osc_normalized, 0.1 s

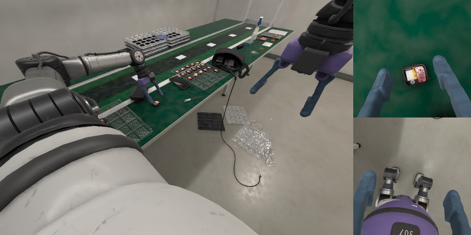R 442 48 293, 0 0 -100, 0 -100 0, 100. L 398 519 52, 8 -45 -89, -99 -16 0, 62. Camera 96 55 492, 47 47 -75, 71 -71 0

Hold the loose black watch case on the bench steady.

[0.000, 0.000, 0.000, 0.000, 0.000, 0.000, -1.00, 0.000, 0.000, 0.000, 0.000, 0.000, 0.000, -0.24]
